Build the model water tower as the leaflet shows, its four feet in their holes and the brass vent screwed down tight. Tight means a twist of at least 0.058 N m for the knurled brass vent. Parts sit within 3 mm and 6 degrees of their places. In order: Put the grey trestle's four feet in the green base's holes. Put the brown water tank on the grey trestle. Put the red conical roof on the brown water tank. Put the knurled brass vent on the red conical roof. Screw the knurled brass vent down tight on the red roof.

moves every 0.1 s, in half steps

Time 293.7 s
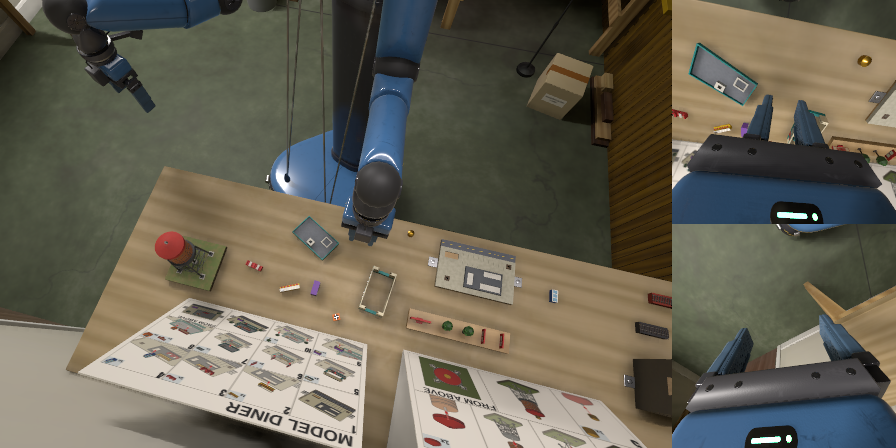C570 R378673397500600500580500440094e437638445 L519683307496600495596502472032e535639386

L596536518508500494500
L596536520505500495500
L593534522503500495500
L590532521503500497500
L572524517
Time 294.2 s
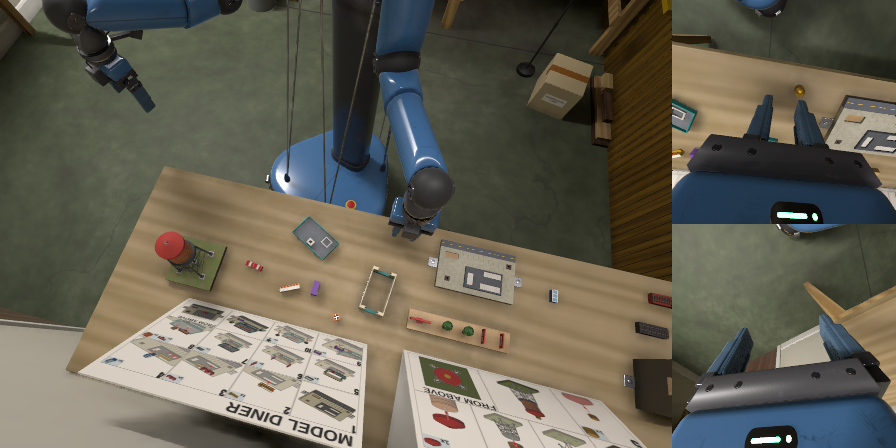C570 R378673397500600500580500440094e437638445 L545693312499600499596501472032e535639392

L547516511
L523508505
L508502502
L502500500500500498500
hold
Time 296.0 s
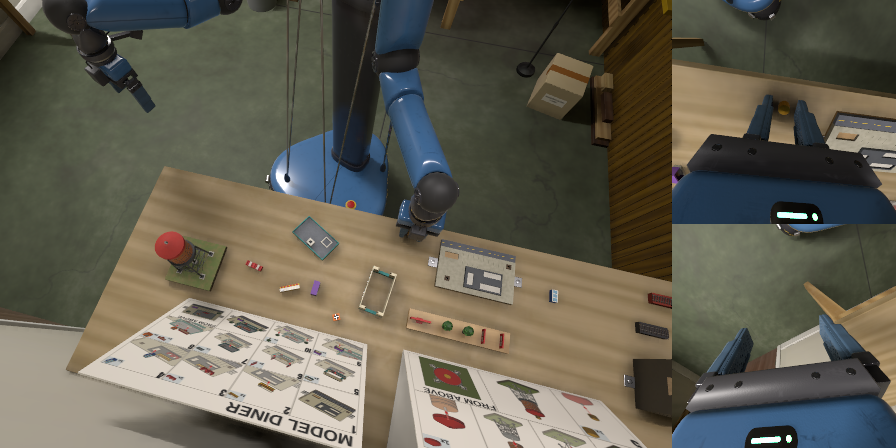C570 R378673397500600500580500440094e437638445 L549700314501600500596499472032e535639393

hold
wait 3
L500498500500500500496
hold
hold
hold
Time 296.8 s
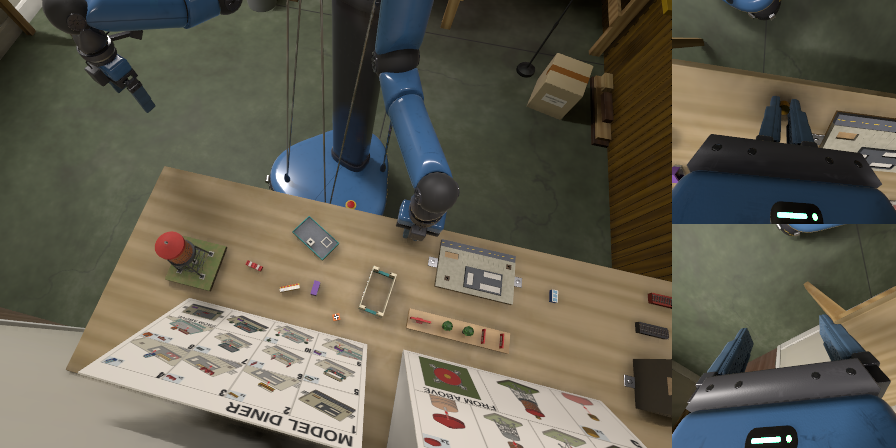C570 R378673397500600500580500440094e437638445 L549700314501600500596499472014e535639393

L490488498
L472474496
L445462491
L421456488
L407454486
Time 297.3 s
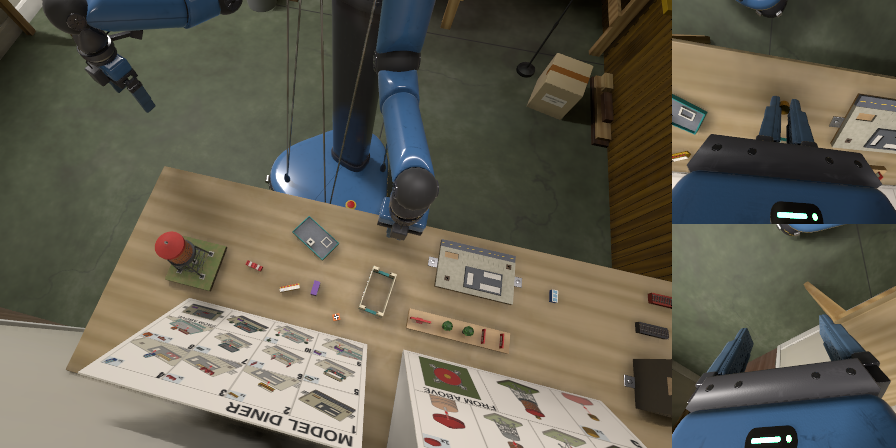C570 R378673397500600500580500440094e437638445 L535691312501600500596499472014e536639392

L403456486500500502500
L403458484
L401460485499500504500
L399460485
L399462485497500503500
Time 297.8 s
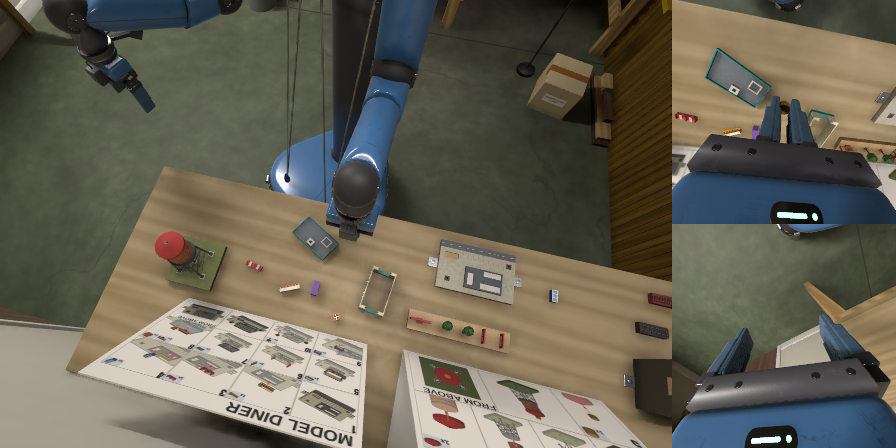C570 R378673397500600500580500440094e437638445 L507679308500600498596499472014e534639383

L399462485497500503500
L399462485497500503500
L397464482497500503500
L397464484497500503500
L399464485497500503500
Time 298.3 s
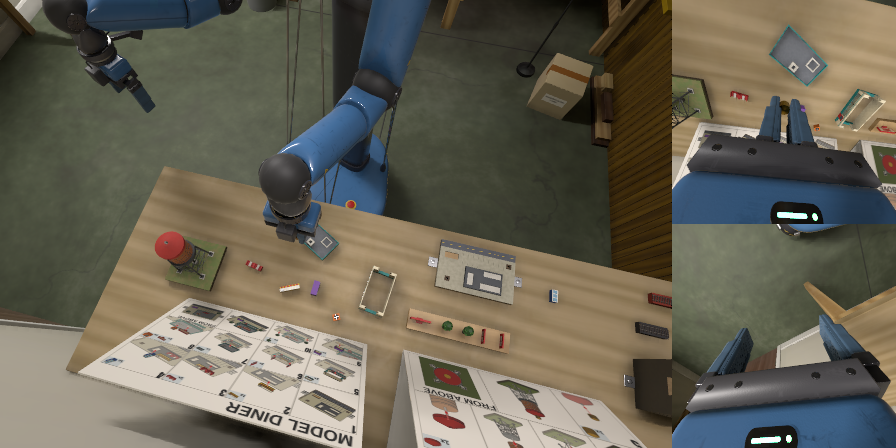C570 R378673397500600500580500440094e437638445 L479669303498600495596501472014e523636371

L399466485
L398466487
L398468487
L398468487502502500500
L398470489504502499500
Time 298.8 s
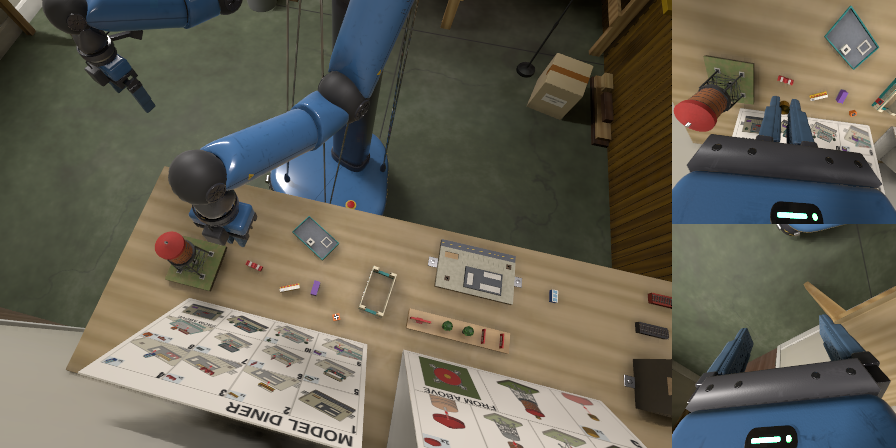C570 R378673397500600500580500440094e437638445 L451661300498600496596501471014e506628358

L398472489504500499500
L397472490504500499500
L399476493504500499500
L405482494502500499500
L427490495
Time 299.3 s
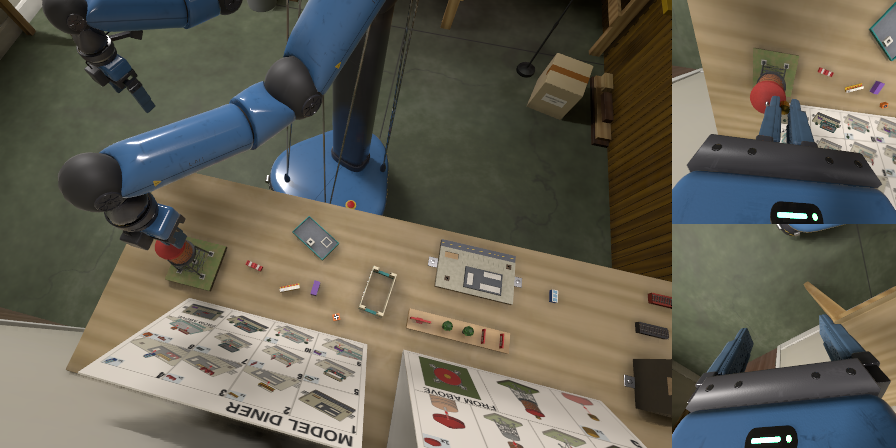C570 R378673397500600500580500440094e438638445 L423655297501600500596499471014e485611348

L453496497
L478500499
hold
hold
hold
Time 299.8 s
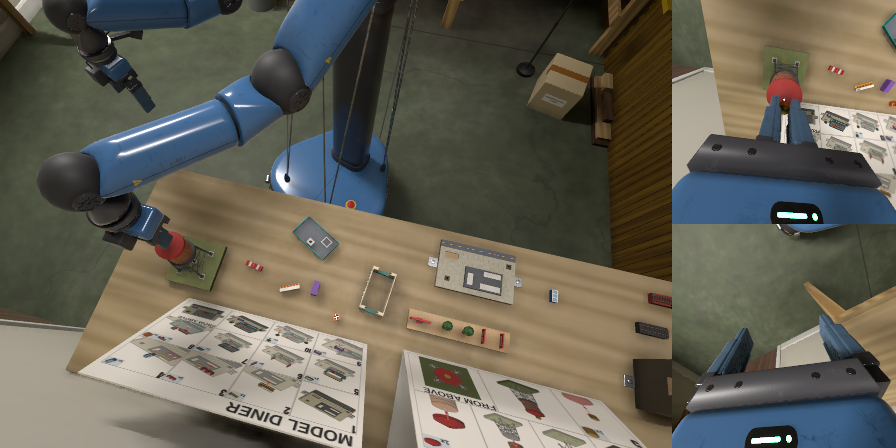C570 R378673397500600500580500440094e437638445 L419655297500600499596500471014e481606347

hold
hold
hold
L500504502
L501508502
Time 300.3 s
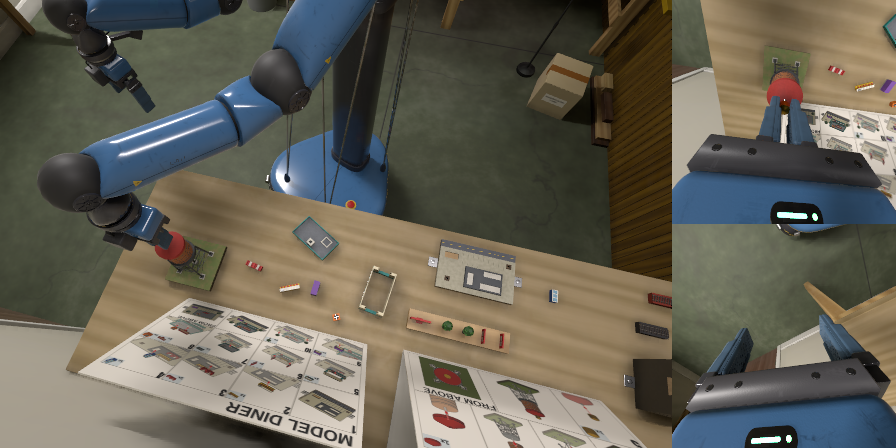C570 R378673397500600500580500440094e437638445 L419656297500600499596500471014e481606347

L501508502
L502506500
L500508500
L500508500
hold
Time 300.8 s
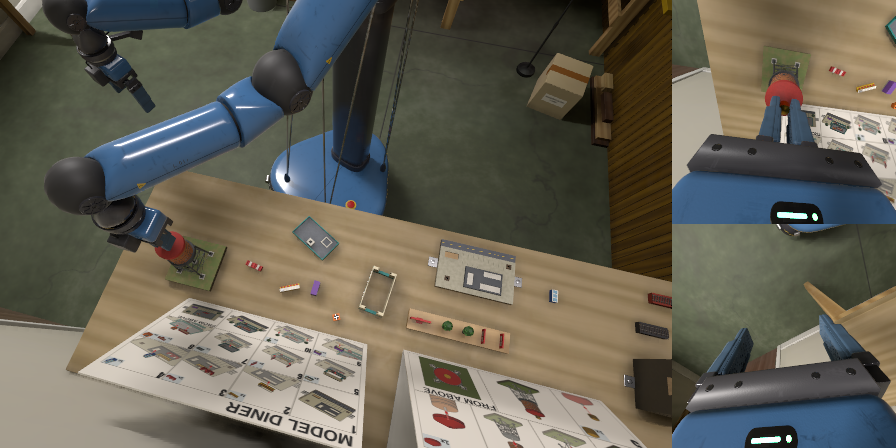C570 R378673397500600500580500440094e437638445 L419658297500600499596500471014e481607347

hold
hold
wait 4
L500500502502542500500
L500500502502586500500
L500500502500602500500
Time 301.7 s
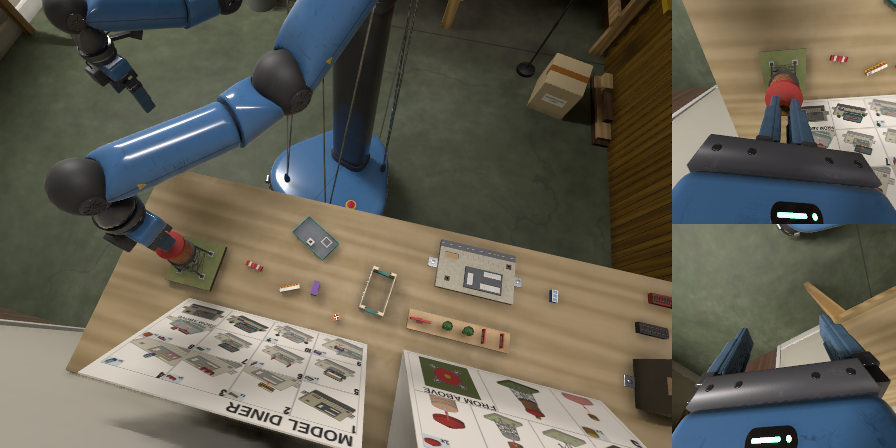C570 R378673397500600500580500440094e437638445 L419658297500600500582500442014e481607347

L500500502500602500500
L500500502500602500500
L500500500500602500500
L500500500500602500500
L500500500500602500500
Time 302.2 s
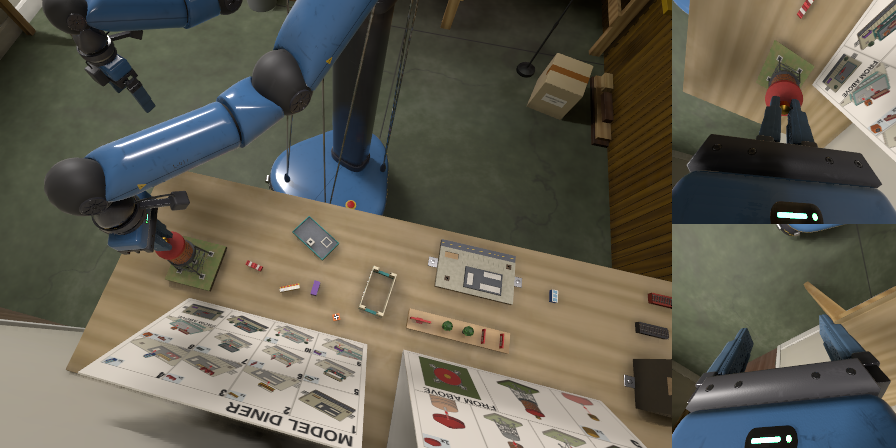C570 R378673397500600500580500440094e437638445 L419658297500600500497500400014e481607347

L500500500500602500500
L500500500500602500500
L500500500500600500500
L500500498500602500500
L499500498500602500500
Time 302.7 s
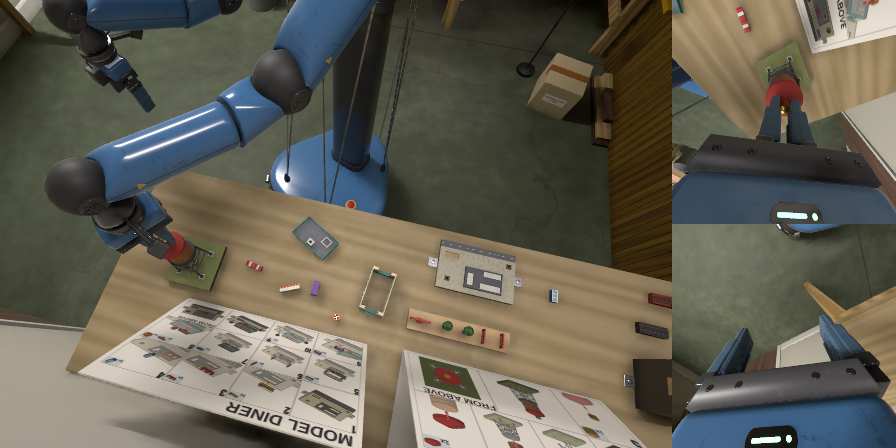C570 R378673397500600500580500440094e437638445 L419658298500600500416500446014e481607347

L499500498500602500500
L498500500500602500500
L498500500500602500500
L498500500500602500500
L498500500500594502515
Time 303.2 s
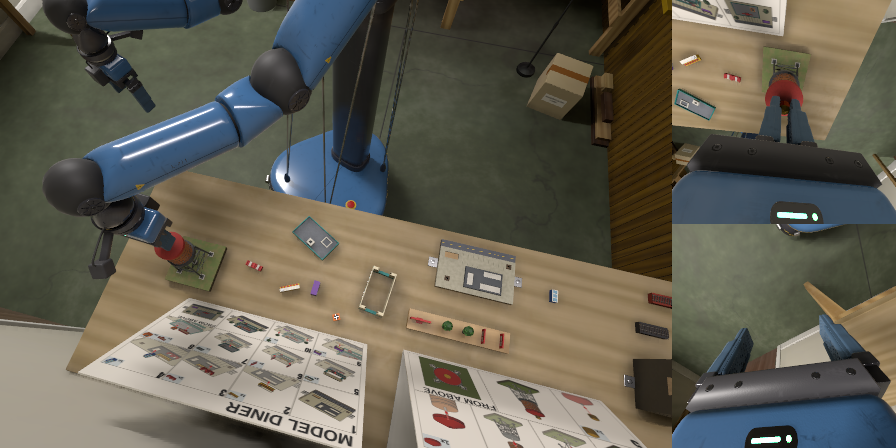C570 R378673397500600500580500440094e437638445 L419658297501600500408501540014e481606347

L498500500500558502509
L500500500500520500500
hold
hold
hold
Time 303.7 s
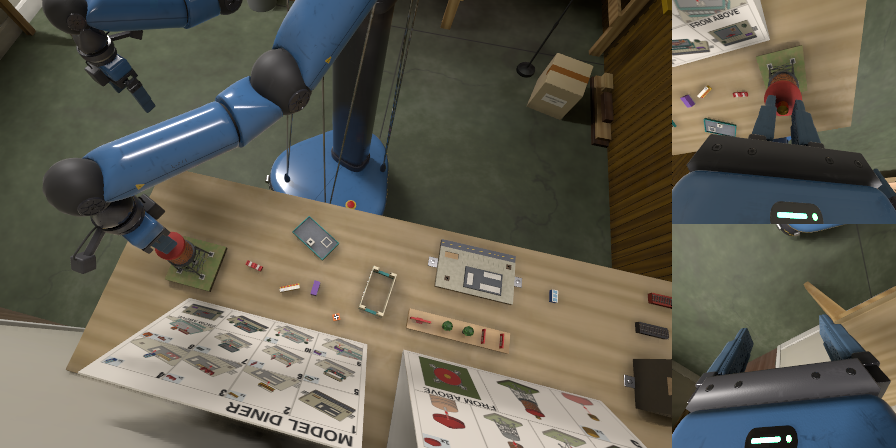C570 R378673397500600500580500440094e437638445 L419658297501600500422500562023e481606347

L500500500500492500500
L500500500500454500500
L502500500500412500500
L502500500500396500500
L500500500500392500500
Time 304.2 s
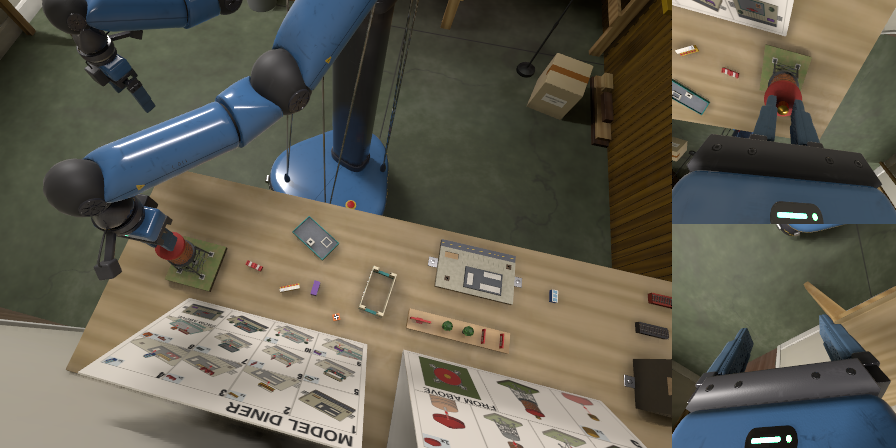C570 R378673397500600500580500440094e437638445 L419658297500600500401500512023e481606347

L500498500498392500500
L500498500498392500500
L500500500500390500500
L500500500500390500500
L502498500500392500500
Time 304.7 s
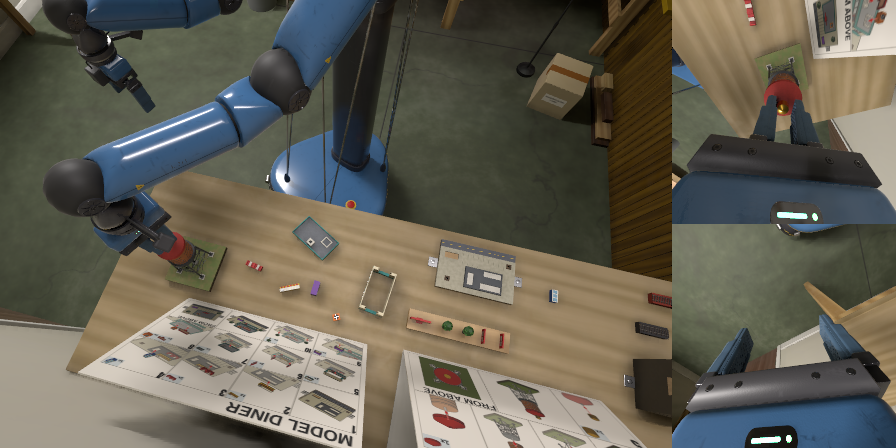C570 R378673397500600500580500440094e437638445 L419658297500600500440500420023e481606347

L502498500500392500500
L500500500500392500500
L500500500500392500500
L500500502500392500500
L500500502500392500500
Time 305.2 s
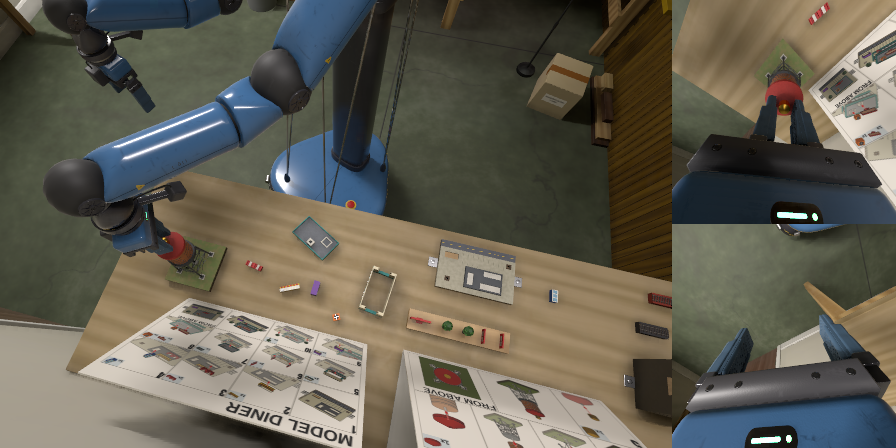C570 R378673397500600500580500440094e437638445 L419658297500600500539500408023e481606347

L500500500500392500500
L500498500500390500500
L502498500500390500500
L502500500500392500500
L500500500500392500500
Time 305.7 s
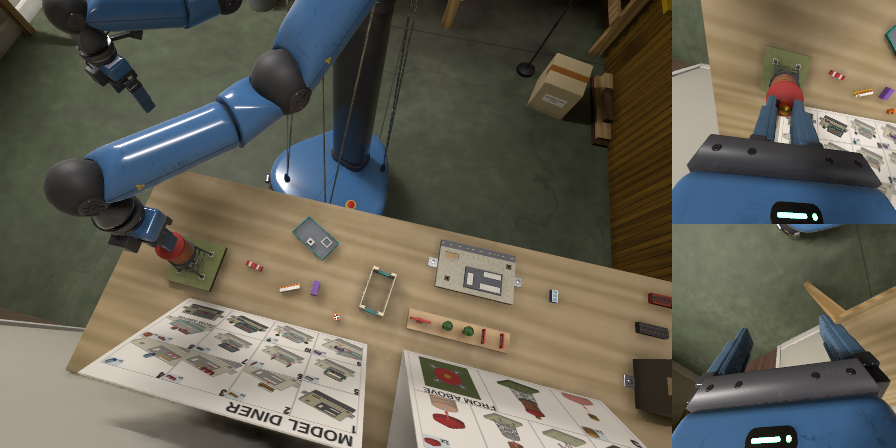C570 R378673397500600500580500440094e437638445 L419658297500600500599500487023e481606347

L500498500498392500500
L500498500498392500500
L500500500500392500500
L500500500500392500500
L500500500500392500500
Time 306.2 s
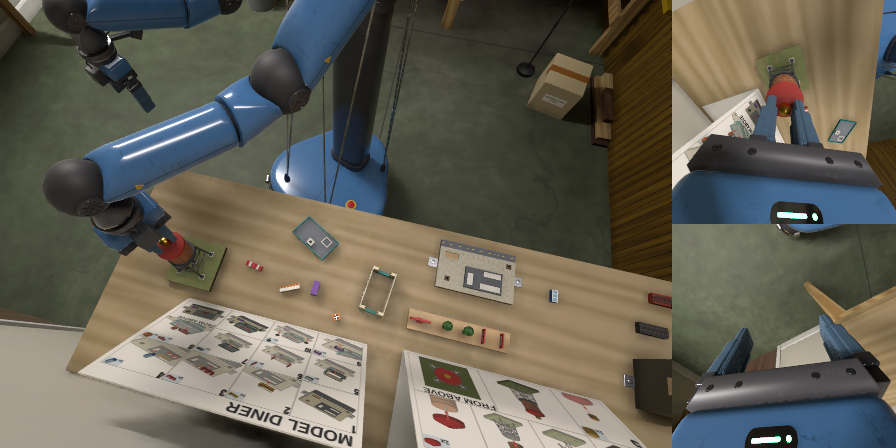C570 R378673397500600500580500440094e437638445 L419658297501600500562500579023e481606347

L500500500500390500500
L502498500498390500500
L502498500498392500500
L500500502500400502500
L500500500500438502500
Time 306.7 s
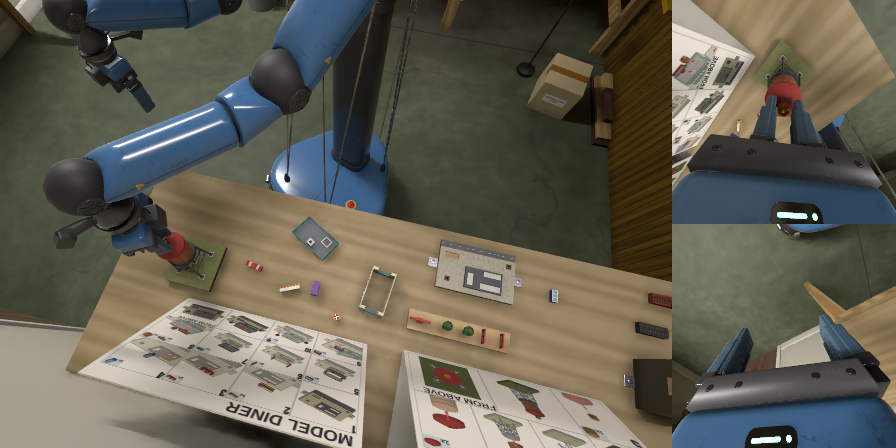C570 R378673397500600500580500440094e437638445 L419658297500600500465500594023e481606347

L500500500500478500500
hold
hold
L502498500
L504498501500502500489
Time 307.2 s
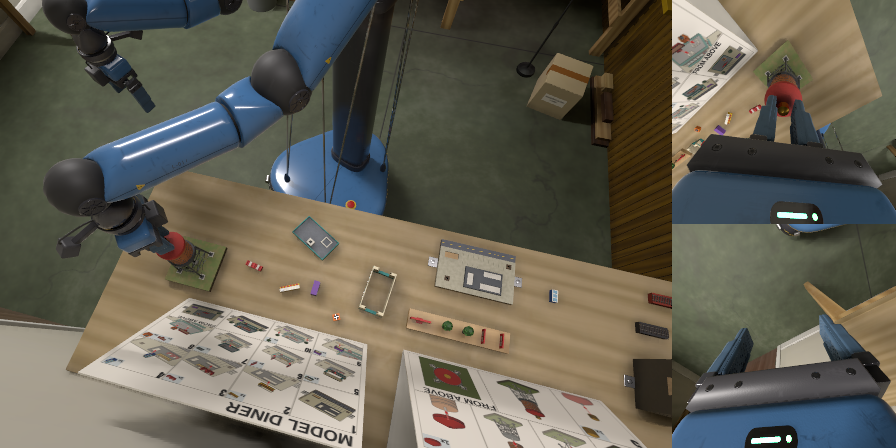C570 R378673397500600500580500440094e437638445 L419658297500600500456500590023e481606347

hold
hold
hold
hold
hold
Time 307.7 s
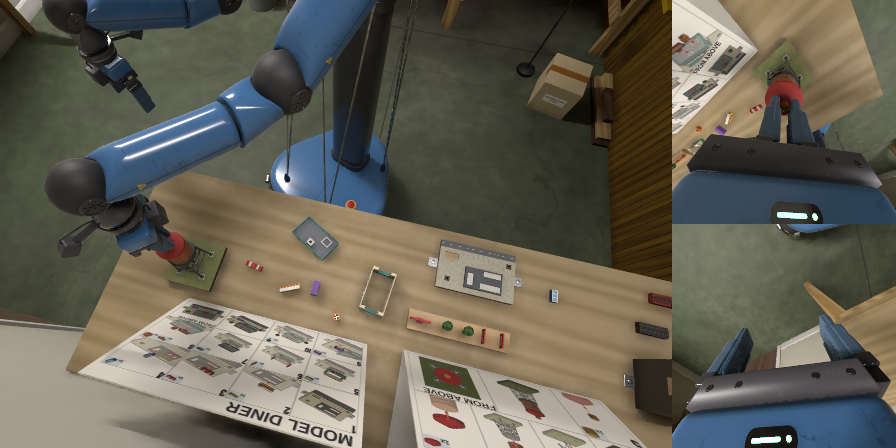C570 R378673397500600500580500440094e437638445 L419658297500600500457500590015e481607347

L500500500500506500500
L500500500500546500496
L500500500500588500500
L500500500500604500500
L500500500500608500500
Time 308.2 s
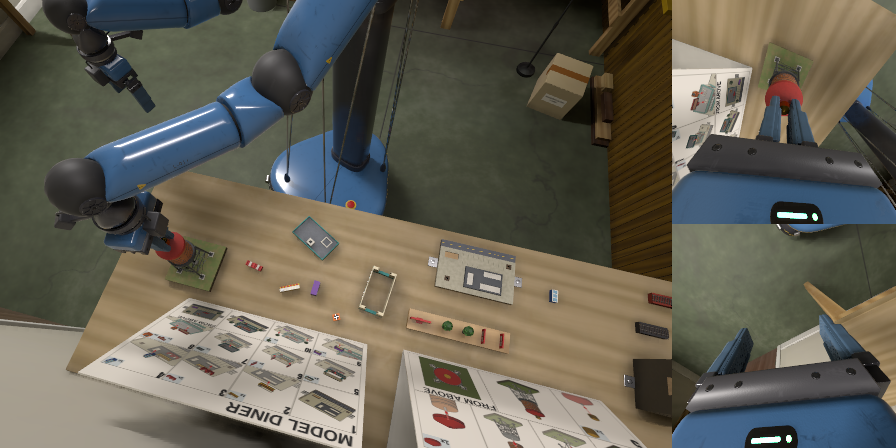C570 R378673397500600500580500440094e437638445 L419658297500600500520500598015e481607347

L500500500500610500500
L500500500500608500500
L500500500500608500500
L500500500500608500500
L500500500500608500500
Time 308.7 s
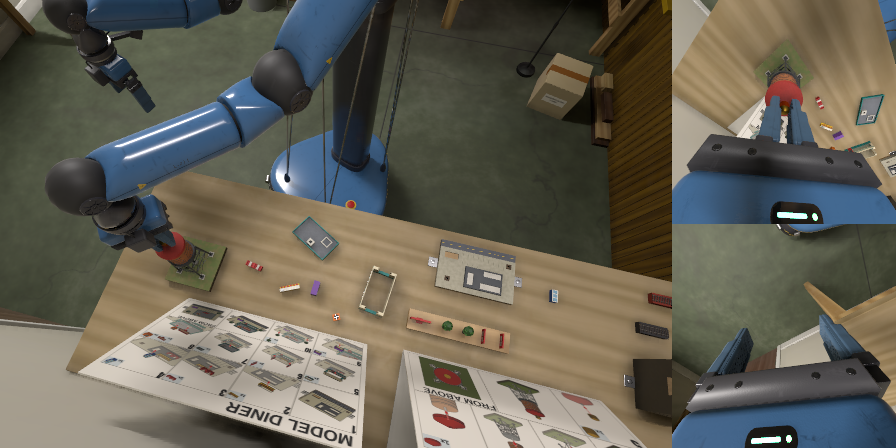C570 R378673397500600500580500440094e437638445 L419658297500600500595500532015e481607347

L500500500500608500500
L500500500500608500500
L500500500500610500500
L500500500500610498500
L500500500500608498500
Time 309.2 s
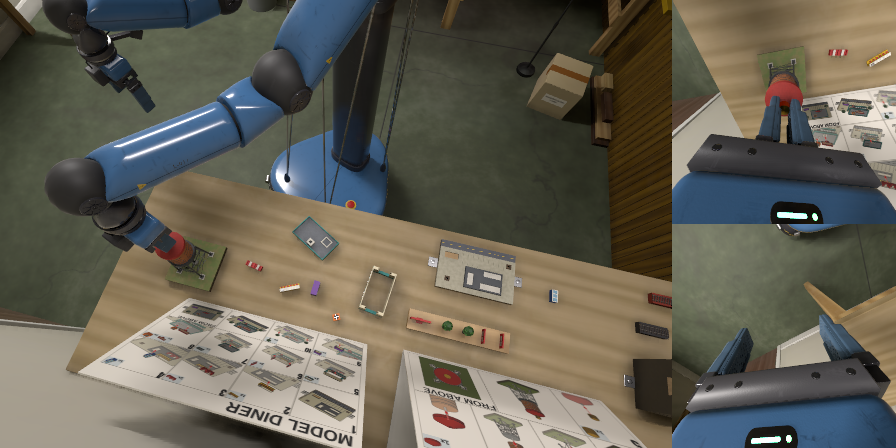C570 R378673397500600500580500440094e437638445 L419658297501600500575499434015e481607347

L500500500500608500500
L500500500500608500500
L500500500500608500500
L500500500500608500500
L500500500500610500500
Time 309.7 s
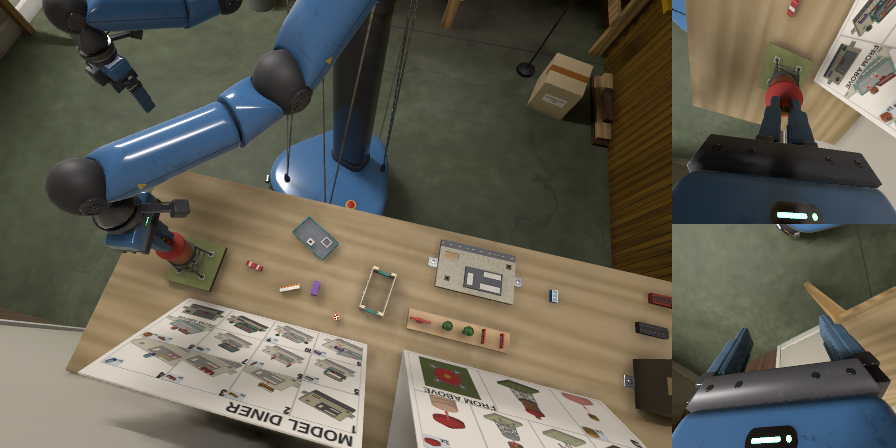C570 R378673397500600500580500440094e437638445 L419658297500600500481500402015e481607347

L500500500500610500500
L500500500500608500500
L500500500500608500500
L500500500500608500500
L500500500500608500500
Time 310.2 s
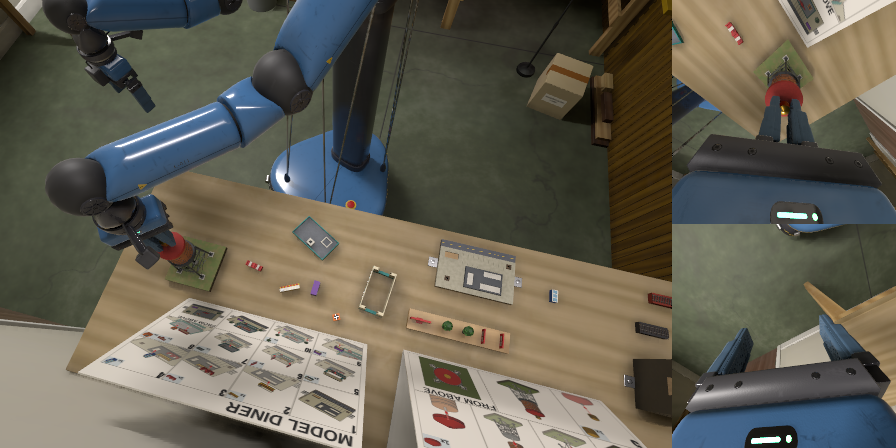C570 R378673397500600500580500440094e437638445 L419658297500600500406500467015e481607347

L500500500500608500500
L500500500500608500500
L500500500500610500500
L500500500500602500514
L500500500500562500509
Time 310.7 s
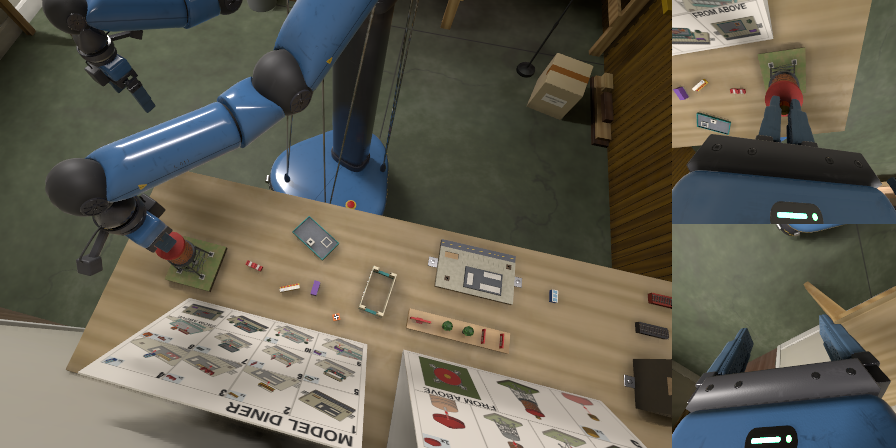C570 R378673397500600500580500440094e437638445 L419658297500600500419500559015e481607347

hold
hold
L500500500500492500500
L500500500500454500500
L500498500500414500500
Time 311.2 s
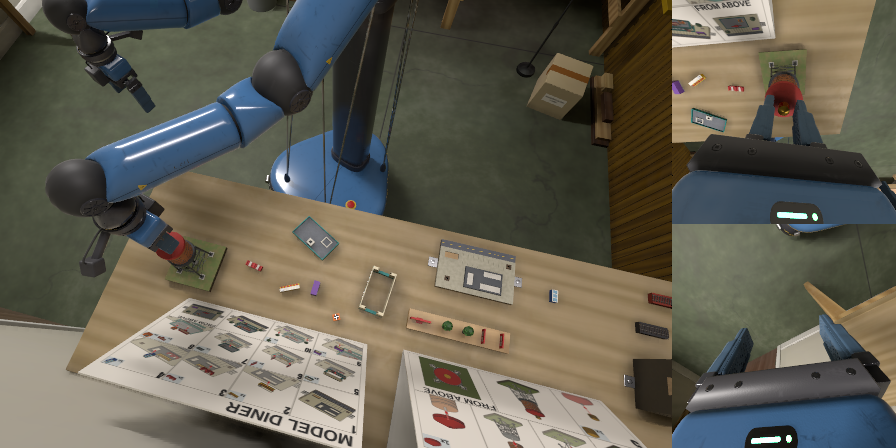C570 R378673397500600500580500440094e437638445 L419658297500600500409500541024e481607347

L500498500500396500500
L500500500500392500500
L500500500500390500500
L502498500500392500500
L501498502500392500500
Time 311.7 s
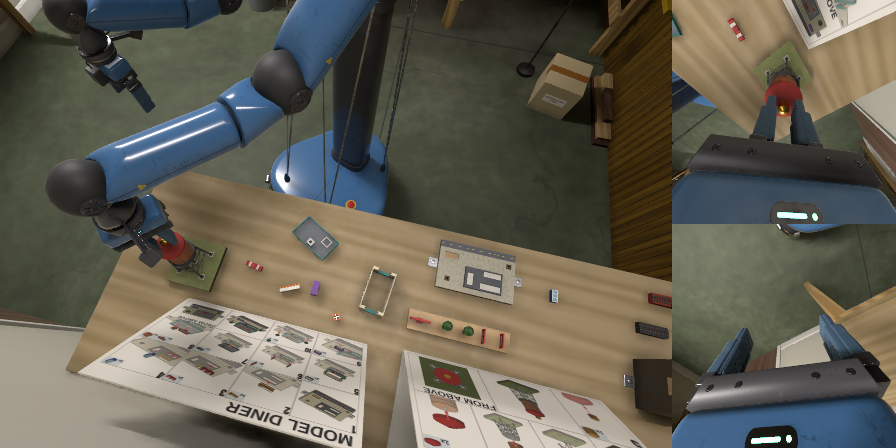C570 R378673397500600500580500440094e437638445 L419658297500600500418500443024e481607347

L500500502500392500500
L500500500500392500500
L500500500500392500500
L500500500500392500500
L500500500500392500500
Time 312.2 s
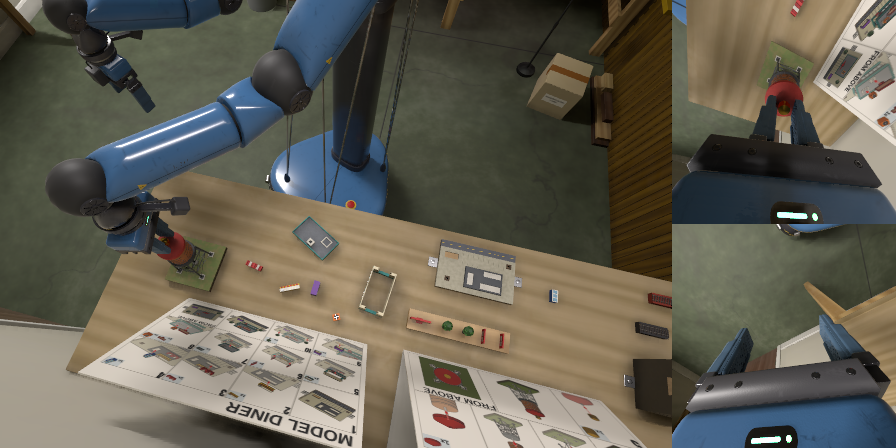C570 R378673397500600500580500440094e437638445 L419658297500600500508500400024e481607347

L502498500500392500500
L502498500500392500500
L500500500500392500500
L500500500500390500500
L500498500500392500500
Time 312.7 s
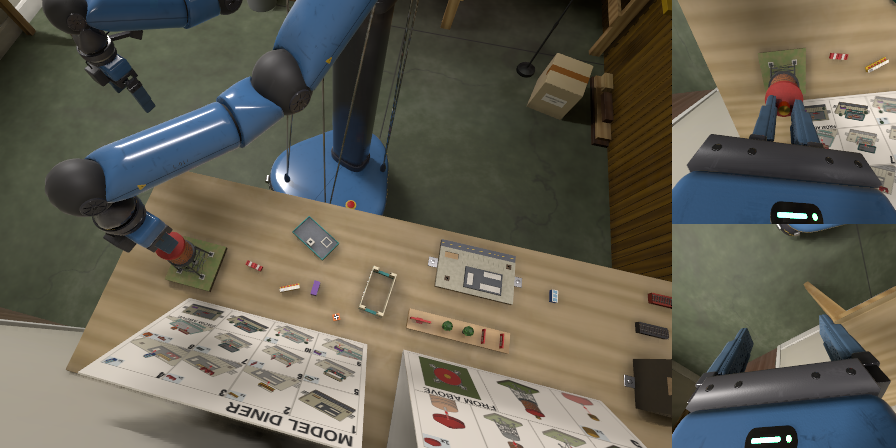C570 R378673397500600500580500440094e437638445 L419658297501600500590499456024e481607347

L500498500500392500500
L500500500500392500500
L500500500500392500500
L500498500500392500500
L500498500500392500500
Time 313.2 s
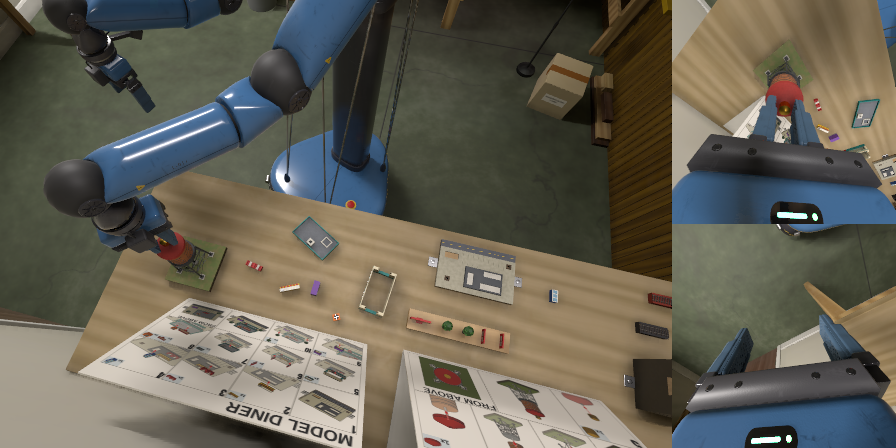C570 R378673397500600500580500440094e437638445 L419658297501600500583499555024e481606347

L502500500498390500500
L502500500498390500500
L500500502500392502500
L500498500500392502500
L500500500500392500500
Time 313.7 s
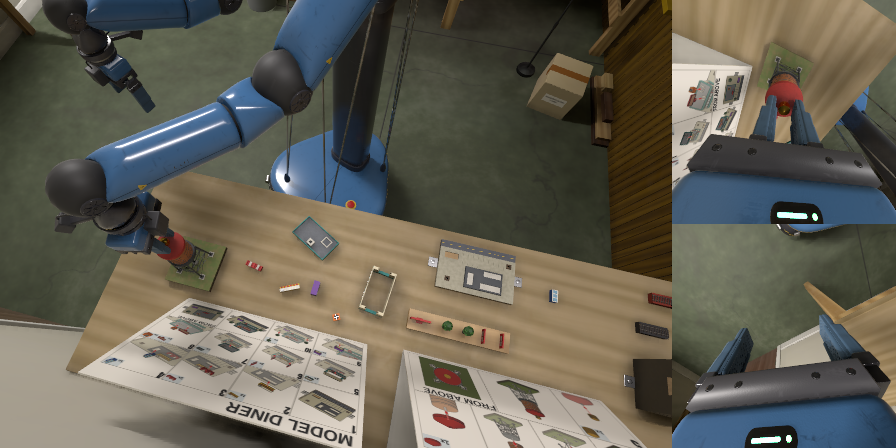C570 R378673397500600500580500440094e437638445 L419658297500600500494500600024e481607347

L500500500500400500500
L500500502500438500500
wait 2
L500498500500500500500
hold
L502498500500500500489
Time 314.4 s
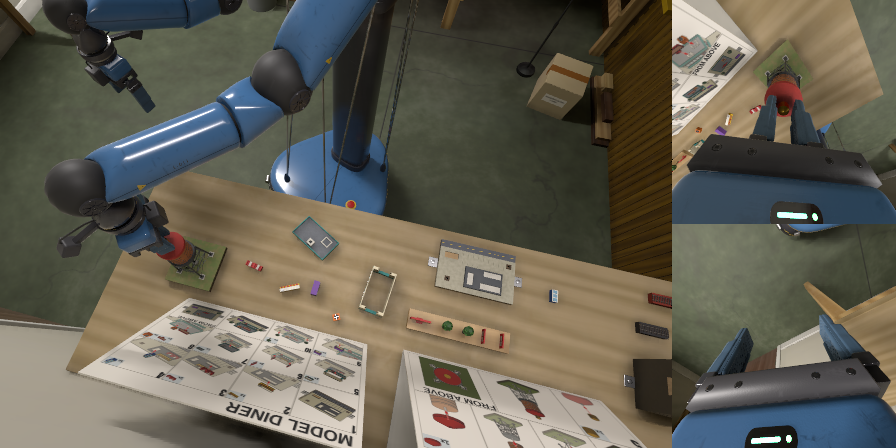C570 R378673397500600500580500440094e437638445 L419658297500600500457500590024e481607347

L502500500
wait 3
L500498500500500500496
hold
hold
L500498500500508500500
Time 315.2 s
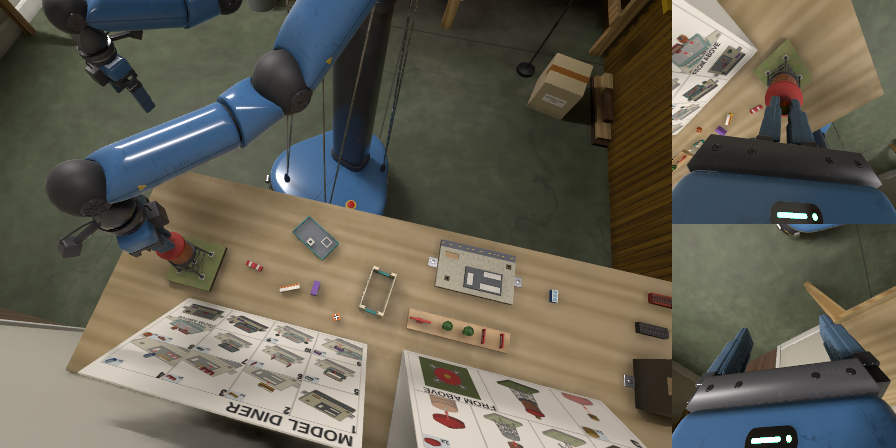C570 R378673397500600500580500440094e437638445 L419658297500600500457500590014e481607347

L500498500500546500500
L500498500500588500500
L500498500500604500500
L500500500500608500500
L500500500500608500500
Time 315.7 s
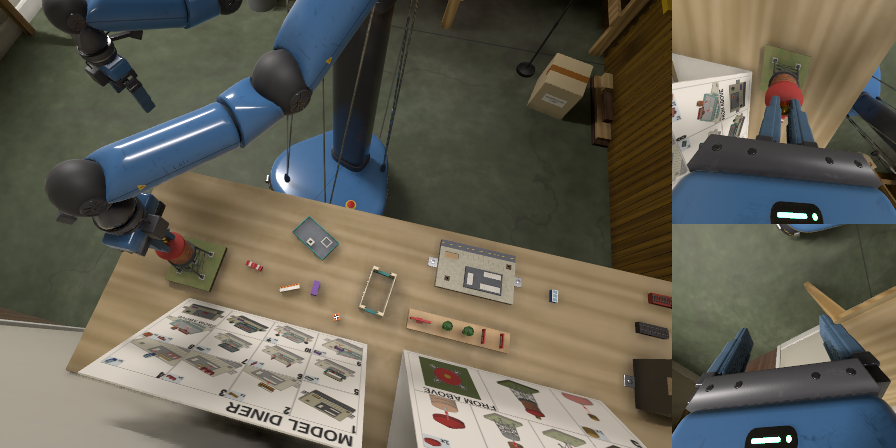C570 R378673397500600500580500440094e437638445 L419658297501600500532500595014e481607347

L500500500500608500500
L500500500500608500500
L500500500500608500500
L500500500500608500500
L500500500502610500500
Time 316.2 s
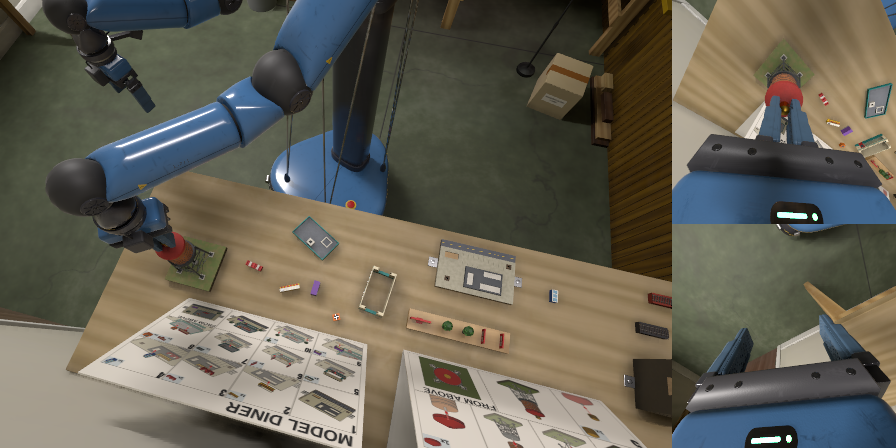C570 R378673397500600500580500440094e437638445 L419658297500600499598500521014e481607347

L500500500502610500500
L500500500500608500500
L500500500500608500500
L500500500500608500500
L500500500500608500500
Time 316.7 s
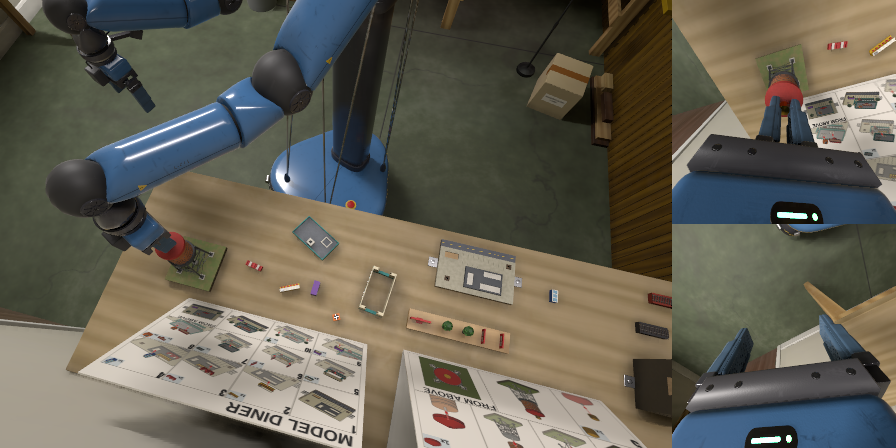C570 R378673397500600500580500440094e437638445 L419658297500600500567500426014e481607347

L500500500500608500500
L500500500500608500500
L500500500500610500500
L500500500500610500500
L500500500500608500500
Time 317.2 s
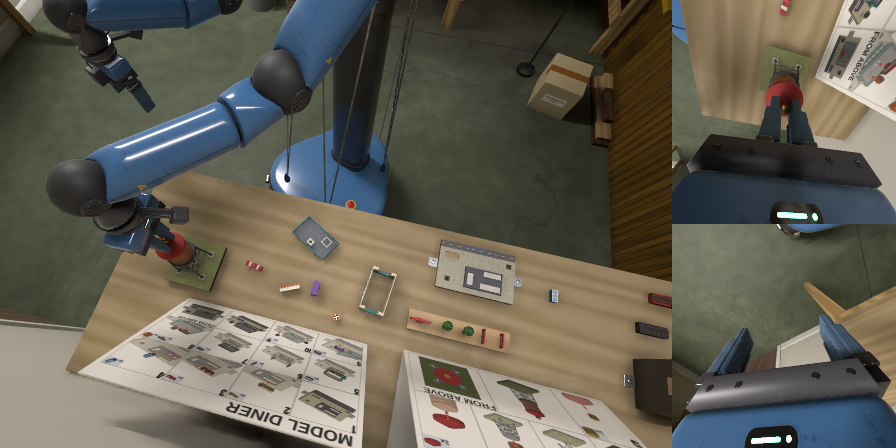C570 R378673397500600500580500440094e437638445 L419658297500600500469500405014e481607347

L500500500500608500500
L500500500500608500500
L500500500500608500500
L500500500500608500500
L500500500500608500500
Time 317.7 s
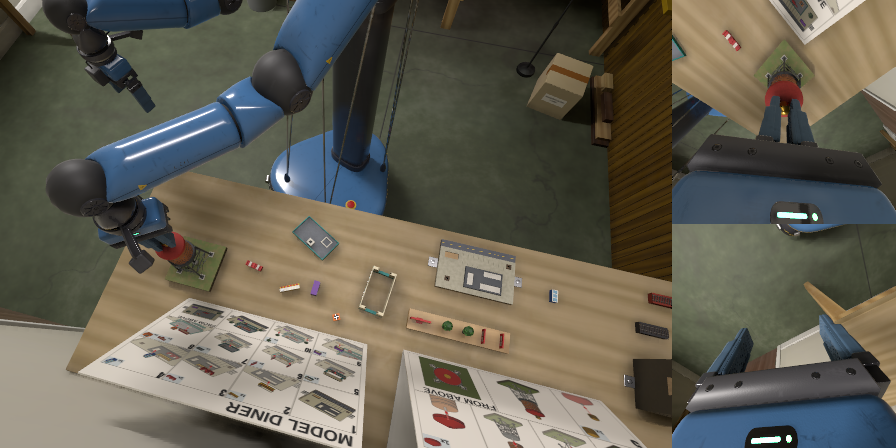C570 R378673397500600500580500440094e437638445 L419658297500600500402500478014e481607347

L500500500500610500500
L500500500500610500500
L500500500500600500515
L500500500500562500509
hold
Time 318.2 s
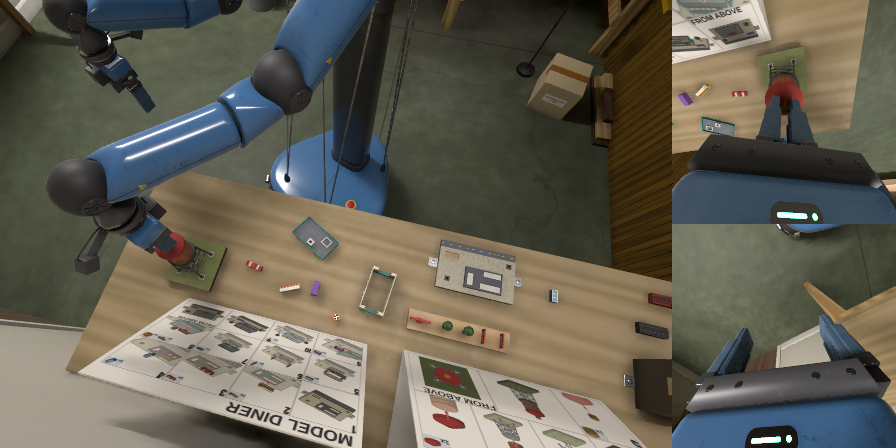C570 R378673397500600500580500440094e437638445 L419658297500600500422500562014e481607347

hold
L500500500500500500500
hold
L500498500500492500500
L500498500500456500500
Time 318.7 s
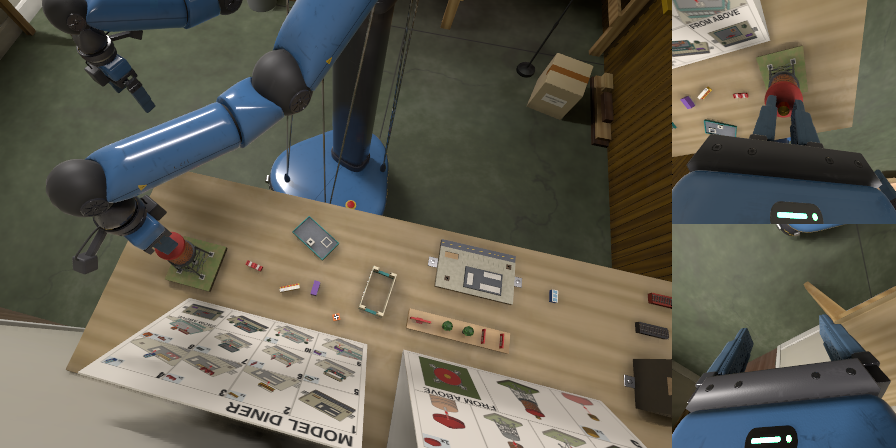C570 R378673397500600500580500440094e437638445 L419658297500600500421500561023e481607347

L500500500500418500500
L500500500500402500500
L500500500500400500500
L501498502500398500500
L501498502500398500500
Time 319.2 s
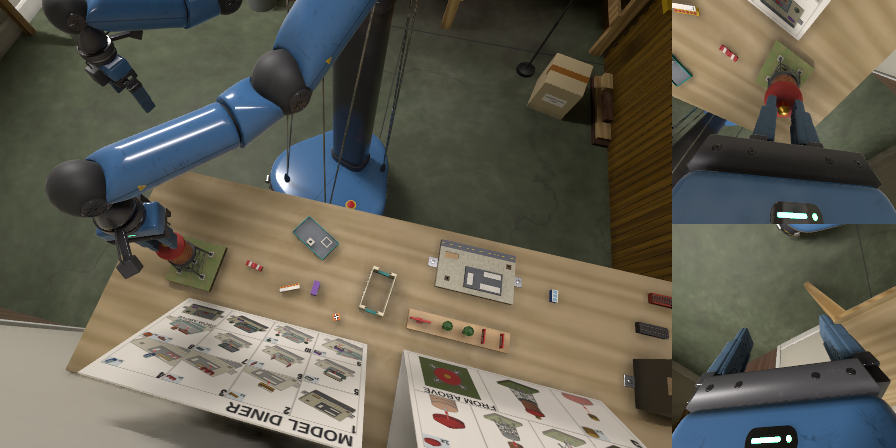C570 R378673397500600500580500440094e437638445 L419658297500600500403500478023e481607347

L500500500500398500500
L500500500500400500500
L500500500500400500500
L500500500500398500500
L500498500500398500500
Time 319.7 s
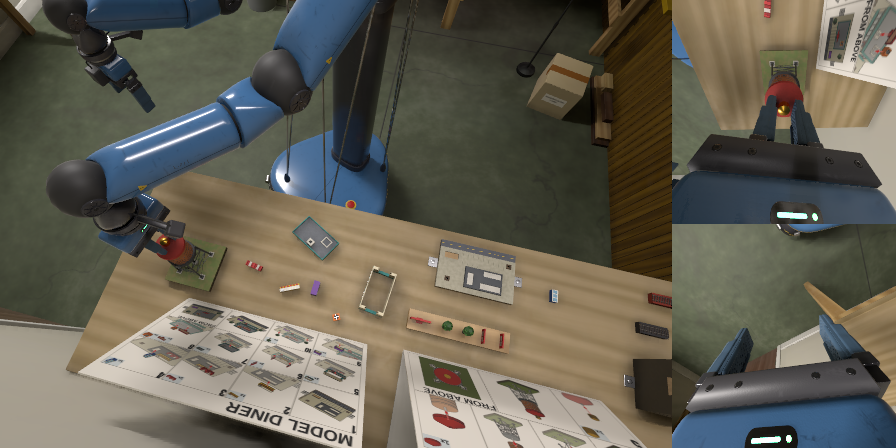C570 R378673397500600500580500440094e437638445 L419658297500600500464500407023e481607347

L500498500500398500500
L502500500500398500500
L502500500500400500500
L500500500500400500500
L500498500500398500500
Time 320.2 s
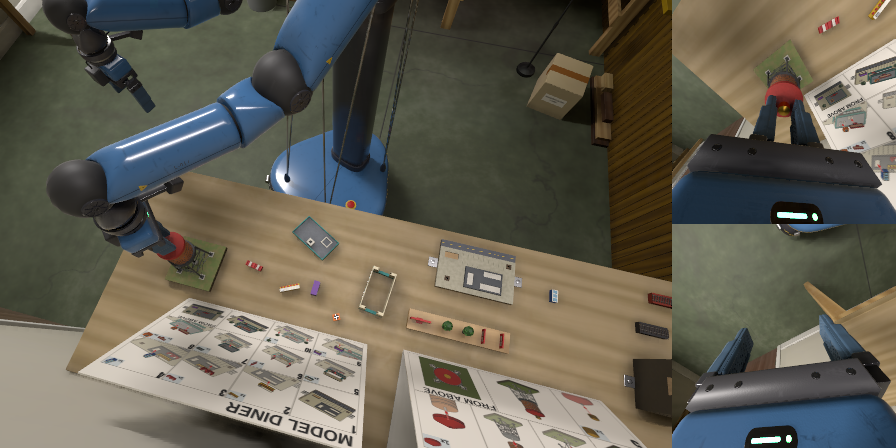C570 R378673397500600500580500440094e437638445 L419658297500600500556500417023e481607347

L500498500500398500500
L500500502500398500500
L500500502500398500500
L502500500500400500500
L502498500500400500500
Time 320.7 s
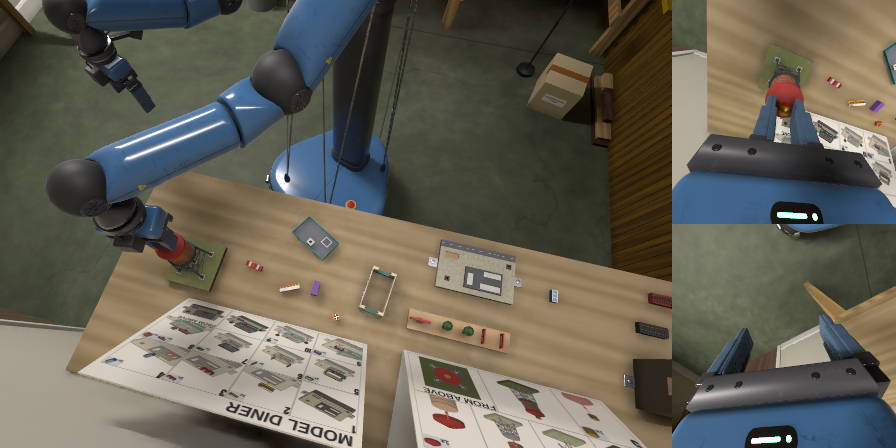C570 R378673397500600500580500440094e437638445 L419658297500600500600500501023e481607347

L500498500500398500500
L500500500500398500500
L500500500500398500500
L500500500500398500500
L500498500498400500500
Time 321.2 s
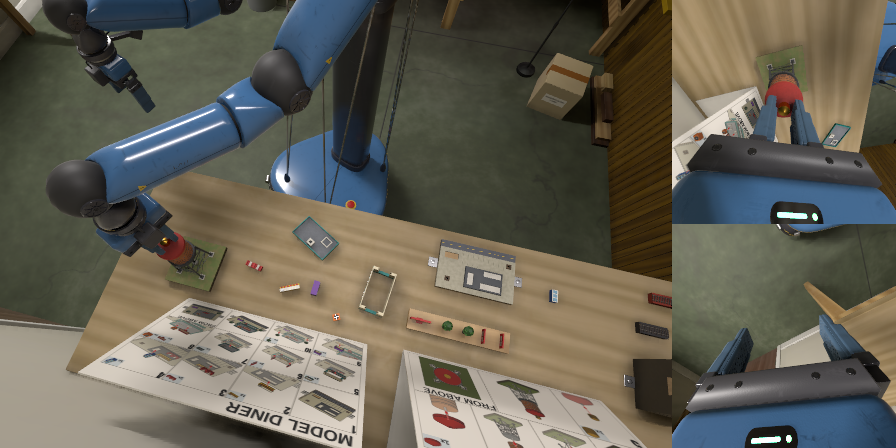C570 R378673397500600500580500440094e437638445 L419658297500600500555500583023e481607347

L500498500498400500500
L500500500500398500500
L500500500500398500500
L502500500500406500500
L502500500500442500500
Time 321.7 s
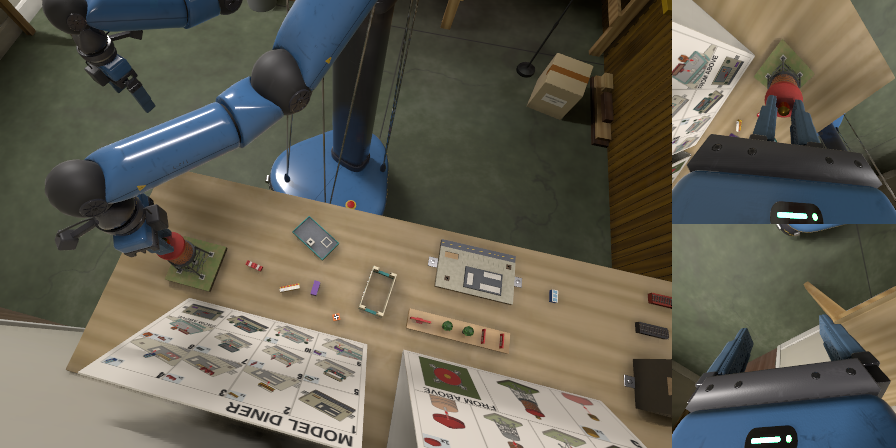C570 R378673397500600500580500440094e437638445 L419658297501600500465500594023e481607347

hold
hold
hold
L500496502
L500496502500500500489
